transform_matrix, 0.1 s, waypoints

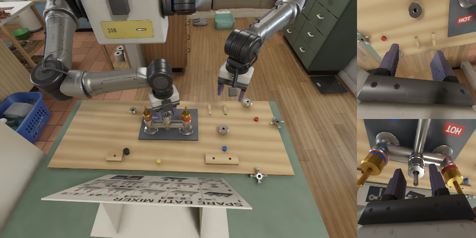R 386 166 982, 0 0 -100, -37 93 0, 46. L 352 399 1048, 0 0 -100, -43 -90 0, 62. Base. Camera 816 253 1485, -62 -6 -78, -4 100 -5
right matrix: -0.930 -0.368 -0.001 0.386 -0.368 0.930 0.000 0.166 0.001 0.000 -1.000 0.982; gripper: 0.046
left matrix: 0.905 -0.426 0.000 0.352 -0.426 -0.905 0.003 0.399 -0.002 -0.003 -1.000 1.048; gripper: 0.062
base: 0.000 0.000 0.000

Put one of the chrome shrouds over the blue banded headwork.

right matrix: -0.929 -0.369 -0.001 0.386 -0.369 0.929 -0.001 0.162 0.002 0.000 -1.000 1.022
left matrix: 0.905 -0.426 -0.001 0.359 -0.426 -0.905 0.004 0.399 -0.003 -0.004 -1.000 1.033
